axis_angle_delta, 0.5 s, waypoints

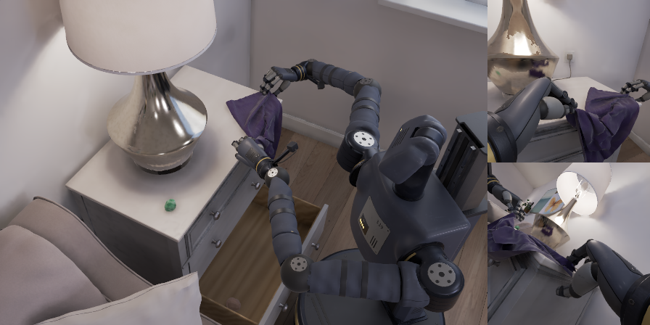R 187 -715 740, 82 22 -53, 51 14 85, 42, tips 13 3 125, 21 60 127, 4 60 126, -10 40 66, -21 39 59. L 334 -432 797, -24 -76 -61, -66 58 -47, 0, tips 13 -42 125, 25 -47 125, 6 -52 128, -12 -74 122, -22 -42 51. Camera 692 661 2007, -19 -63 -75, -96 28 1

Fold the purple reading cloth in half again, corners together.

right position: -0.2 -0.3 -0.3; rotation: 0.17 0.98 -0.12 0.9; gripper: 2.7; thumb: 0.0 0.0 0.0; index: 0.0 -0.6 -0.1; middle: 0.0 -0.3 -0.1; ring: 0.0 0.0 0.0; little: 0.1 0.0 0.0
left position: 0.0 0.0 -0.1; rotation: 0.74 0.36 0.56 0.8; thumb: 0.7 -3.8 -1.9; index: -0.7 1.6 -0.8; middle: -0.2 2.2 -1.4; ring: 0.0 0.0 0.0; little: 0.0 0.1 0.0
